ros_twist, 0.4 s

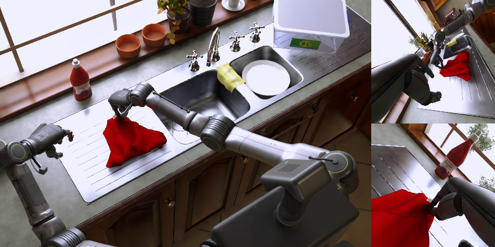R 882 74 176, 2 1 -100, 94 33 2, 0, tips 17 46 148, 20 62 150, 8 53 75, -12 50 67, -26 49 61. L 754 351 336, 14 -31 -94, -40 85 -34, 28, tips 18 -24 148, 18 -88 149, 7 -51 88, -12 -48 78, -25 -46 71. Camera -178 517 1675, 47 -35 -81, -56 -83 4

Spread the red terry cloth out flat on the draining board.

right_twist: {linear: {x: -0.011, y: 0.000, z: 0.063}, angular: {x: 0.09, y: -0.07, z: 0.13}}
right_gripper: {position: 0.000}
right_thumb: {thumb_x: 0.000, thumb_y: 0.000, thumb_z: 0.000}
right_index: {index_x: 0.000, index_y: 0.000, index_z: 0.000}
right_middle: {middle_x: 0.000, middle_y: 0.000, middle_z: 0.000}
right_ring: {ring_x: 0.000, ring_y: 0.000, ring_z: 0.000}
right_little: {little_x: 0.000, little_y: 0.000, little_z: 0.000}
left_twist: {linear: {x: 0.001, y: 0.001, z: -0.001}, angular: {x: 0.00, y: 0.00, z: 0.00}}
left_gripper: {position: 0.028}
left_thumb: {thumb_x: 0.000, thumb_y: 0.000, thumb_z: 0.000}
left_index: {index_x: 0.000, index_y: 0.000, index_z: 0.000}
left_middle: {middle_x: 0.000, middle_y: 0.000, middle_z: 0.000}
left_ring: {ring_x: 0.000, ring_y: 0.000, ring_z: 0.000}
left_little: {little_x: 0.000, little_y: 0.000, little_z: 0.000}
